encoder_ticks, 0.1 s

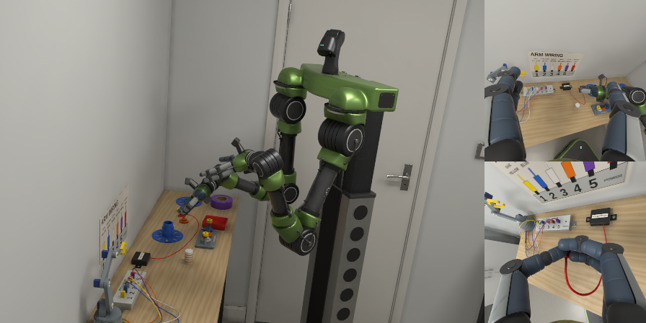R joints -6 -11 123 52 -54 91, 551 -84 228, 73 18 -66, -15 -89 -42, 0, tips 0 -7 128, 12 0 127, -12 12 131. L joints 20 18 137 97 -107 86, 500 139 495, 67 -63 -39, -63 -76 14, 126, tips 0 75 145, 12 -74 147, -12 -74 147. Torso joints 683. Base. Camera 1011 1703 1046, -35 -89 -30, -94 33 9
1977,1925,3450,2643,1434,3085,0,0,-7,128,12,0,127,-12,12,131,2273,2251,3603,3151,836,3023,126,0,75,145,12,-74,147,-12,-74,147,683,0,0,2048

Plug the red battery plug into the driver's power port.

1968,2050,3292,2662,1532,3371,0,0,7,119,12,-6,123,-12,-8,118,2274,2250,3605,3153,836,3024,126,0,75,145,12,-74,147,-12,-74,147,683,0,0,2048
